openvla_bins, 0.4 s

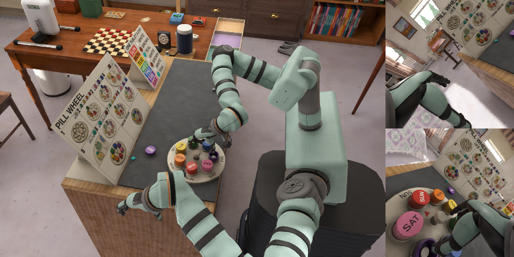R 32 72 1077, -2 70 72, -95 -23 20, 48, tips 13 -2 104, 13 80 104, 5 37 63. L -139 229 796, 0 69 72, 97 17 -15, 81, tips 13 11 103, 18 -87 105, 3 -89 105. Camera 881, 1 -70 -72

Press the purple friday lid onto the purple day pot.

126 118 119 128 128 128 151 128 128 128 128 128 128 128 128 128 128 128 128 128 128 128 255 128 128 128 128 128 128 128 128 128
